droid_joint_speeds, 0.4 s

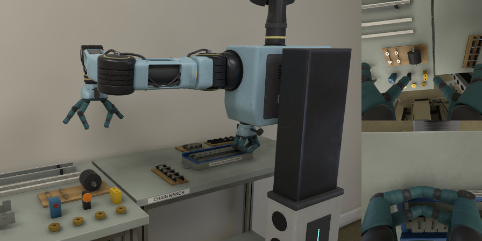R joints 57 51 -90 128 60 -83 -11, 309 -140 29, -2 0 -100, 0 100 0, 0, tips 19 -3 107, 19 4 107, -19 4 107, -19 -4 108. L joints 89 96 -82 108 -88 96 -83, 370 474 222, 0 0 -100, -11 -99 0, 112, tips 19 92 115, 19 -91 115, -19 -32 131, -19 31 132. Torso joints 766. Base. Camera -739 828 483, 83 -51 -22, -52 -85 1

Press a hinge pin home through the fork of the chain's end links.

[0.00, 0.00, 0.00, -0.01, 0.01, 0.00, -0.02, 1.00, 0.000, 0.000, 0.000, 0.000, 0.000, 0.000, 0.000, 0.000, 0.000, 0.000, 0.000, 0.000, 0.00, 0.00, 0.00, 0.00, 0.00, 0.00, 0.00, 0.00, 0.000, 0.000, 0.000, 0.000, 0.000, 0.000, 0.000, 0.000, 0.000, 0.000, 0.000, 0.000, 0.000, 0.000, 0.000, 0.000]
